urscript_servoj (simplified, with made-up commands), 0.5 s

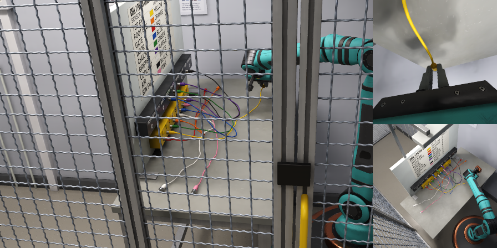R joints 12 -6 114 -45 62 87, 595 -259 80, 11 -66 -74, 99 17 -1, 13. Camera -253 1452 901, 54 -70 -47, -82 -57 -9
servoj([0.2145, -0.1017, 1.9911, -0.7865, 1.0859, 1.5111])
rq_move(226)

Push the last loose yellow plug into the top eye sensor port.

servoj([0.0052, -0.2461, 2.0026, -0.7136, 1.0769, 1.2827])
rq_move(255)
